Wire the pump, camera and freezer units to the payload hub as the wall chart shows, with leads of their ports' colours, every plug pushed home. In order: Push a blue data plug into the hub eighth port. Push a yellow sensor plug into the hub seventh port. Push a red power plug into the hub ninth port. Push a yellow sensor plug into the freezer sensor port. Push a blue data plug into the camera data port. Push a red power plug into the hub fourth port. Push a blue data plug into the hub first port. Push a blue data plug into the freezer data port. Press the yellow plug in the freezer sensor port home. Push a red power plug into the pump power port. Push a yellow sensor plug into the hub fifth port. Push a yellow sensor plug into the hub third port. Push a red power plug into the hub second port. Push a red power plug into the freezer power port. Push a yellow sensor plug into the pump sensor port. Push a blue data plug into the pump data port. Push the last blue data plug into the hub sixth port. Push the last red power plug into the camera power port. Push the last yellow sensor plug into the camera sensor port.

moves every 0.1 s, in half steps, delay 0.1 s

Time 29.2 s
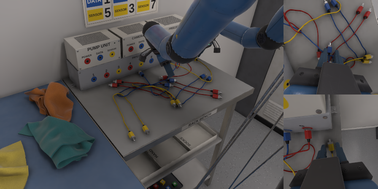C536 R574652550472591532575500566032e620583459 L536644489542590505512500401023e533574411

R502510499500500500468
R502506499
hold
R500500500
hold
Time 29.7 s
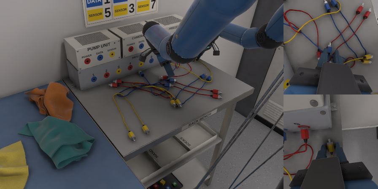C536 R574655551472591532575500566029e619583460 L536644489542590505512500401023e533574411

hold
hold
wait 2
R500476500
R500452500
R501444497
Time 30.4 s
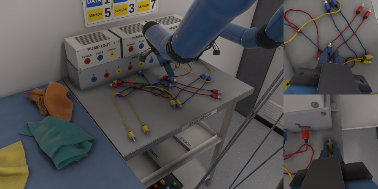C536 R574653551472591532575500566018e619583459 L536644489542590505512500401023e533574411

R497442495500502500500
R486432490500506500500
R474420485500508500500
R468422482500510500500
R466432483500508500500
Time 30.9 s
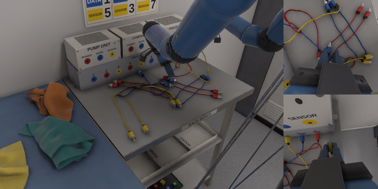C536 R571635549474591533577500563018e619584456 L536644489542590505512500401023e533574411

R468448494500506500500
R470464509
R477482516498502501500
R484494517
R492498510500500500500
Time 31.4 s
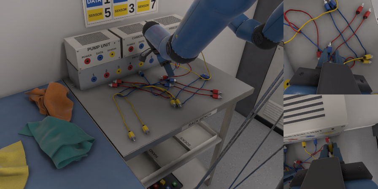C536 R563622548475591534581500559018e615582459 L536644489542590505512500401023e533574411

R498500504
hold
hold
hold
hold
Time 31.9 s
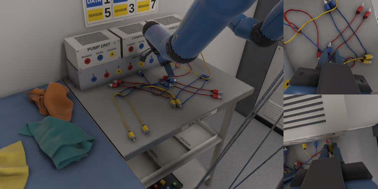C536 R562622550475591534581500559018e614581460 L536644489542590505512500401023e533574411

R498500504
R494500509
R492498510
R492498510
R490498514
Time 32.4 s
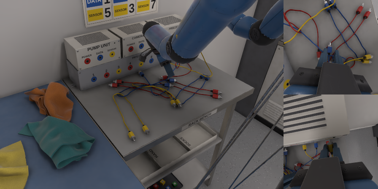C536 R561622552475591534581500559018e613580462 L536644489542590505512500401023e533574411

R487498517501500502500
R484496524504500502500
R482496528505500504500
R482496525
hold
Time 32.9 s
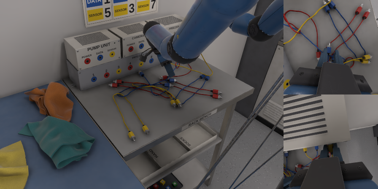C536 R559622554476591533581500559018e611578465 L536643488542590505512500401023e533574411

R493498511504500502500
R499498503503500501500
R500500500
hold
hold
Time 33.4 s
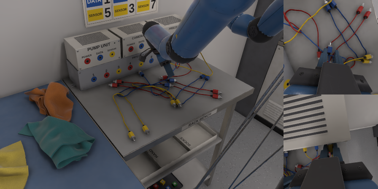C536 R559622554476591534581500559018e612579464 L536644489542590505512500401023e533574411

R502498499500500500500
hold
hold
hold
R501498497500500500511 L503500498
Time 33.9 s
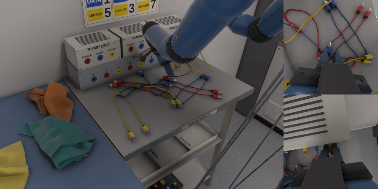C536 R559622554476591534581500559018e612579464 L536644489543590505512500401023e533574411

L510510501500496500500
L517520504500492500500
L515522502500492500500
R500500500 L513518502500494500500
L506510501500496500500
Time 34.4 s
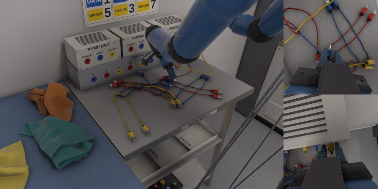C536 R559622553476591534581500559029e612579464 L539648489542590507517500401023e534574411

hold
hold
hold
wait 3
R497498499
hold
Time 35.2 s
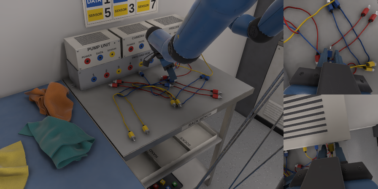C536 R559622553476591534581500559029e612579464 L539649490542590508518500402023e534574411

hold
hold
L502502499
L503506501
L503508501501498502500
L503510501
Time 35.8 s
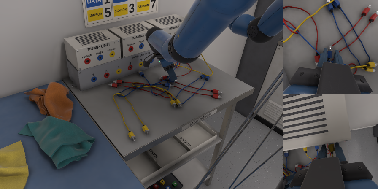C536 R559622553476591534581500559029e611579464 L539650490542590508518500402023e534574411

L502512499
L500510500
L500510500
L500510500
L500510500
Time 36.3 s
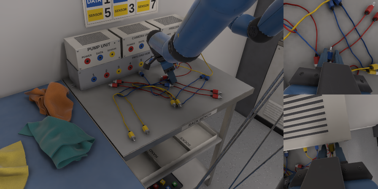C536 R559622553476591534581500559029e611579464 L540653490541591508519500402023e534573412

L500508500
hold
hold
L501498497500500500477
hold
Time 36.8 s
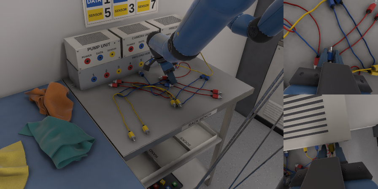C536 R559622553476591534581500559029e611579464 L540654490541591508519500402023e534572413

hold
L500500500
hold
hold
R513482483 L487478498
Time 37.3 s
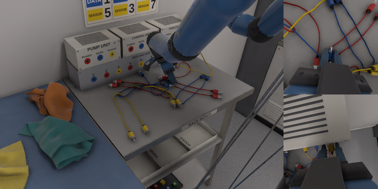C536 R559622553476591534581500559029e611579464 L540654490541591508519500402018e534573412

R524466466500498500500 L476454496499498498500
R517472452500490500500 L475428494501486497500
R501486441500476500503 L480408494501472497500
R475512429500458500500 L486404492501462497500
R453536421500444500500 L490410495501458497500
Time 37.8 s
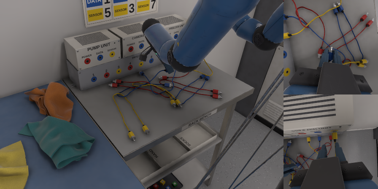C536 R561617542471591530572500569029e615583457 L534637489541590515534501406018e534578405

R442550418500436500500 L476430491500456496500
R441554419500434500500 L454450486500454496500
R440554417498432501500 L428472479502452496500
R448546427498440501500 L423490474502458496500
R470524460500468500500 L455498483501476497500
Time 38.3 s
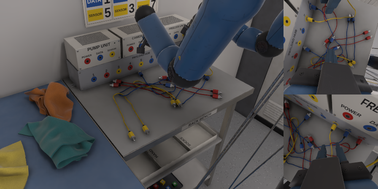C536 R545631519459591508518500598032e615586449 L521622484533589533570500429000e533584394

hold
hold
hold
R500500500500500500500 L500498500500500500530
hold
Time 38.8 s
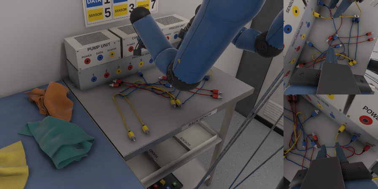C536 R543633516458591504510500599032e615586449 L518622483531588535575500434000e532585391

L499500498
hold
hold
hold
hold
